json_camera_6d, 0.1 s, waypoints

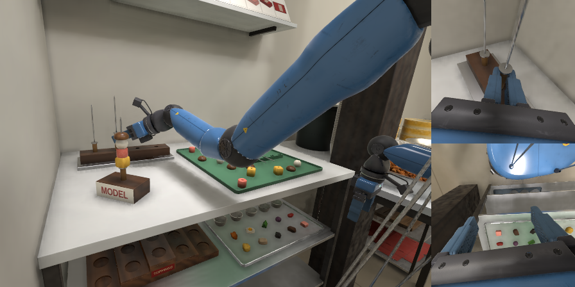R 473 224 719, -11 94 31, -78 11 -61, 94. L -344 -19 772, -92 33 20, 12 -25 96, 13. Camera 1129, 6 -96 -26
{"right": {"position": [0.473, 0.224, 0.719], "rotation": [0.613, 0.309, -0.728, -0.783, 0.113, -0.612], "gripper": 0.094}, "left": {"position": [-0.344, -0.019, 0.772], "rotation": [-0.365, -0.911, -0.191, 0.118, -0.249, 0.961], "gripper": 0.013}}

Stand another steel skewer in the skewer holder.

{"right": {"position": [0.473, 0.224, 0.719], "rotation": [0.611, 0.315, -0.726, -0.784, 0.112, -0.611], "gripper": 0.094}, "left": {"position": [-0.344, -0.015, 0.774], "rotation": [-0.365, -0.911, -0.191, 0.118, -0.249, 0.961], "gripper": 0.000}}
